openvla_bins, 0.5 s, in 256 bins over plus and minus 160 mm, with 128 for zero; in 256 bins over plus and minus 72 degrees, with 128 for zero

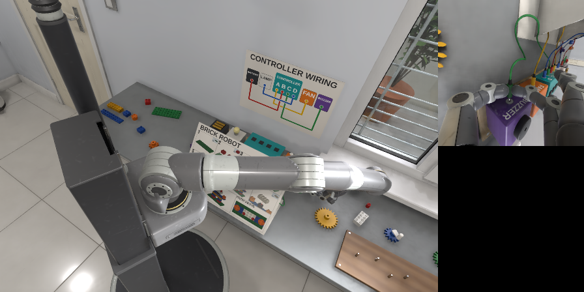R 382 173 1159, -64 17 75, -55 -78 -29, 3, tips 0 -16 158, 30 95 176, 0 10 161, -30 94 176. Base. Camera 992, 5 -68 -73

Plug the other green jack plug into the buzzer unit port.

131 124 131 128 128 128 0 128 128 128 128 128 128 128 128 128 128 128 128 128 128 128
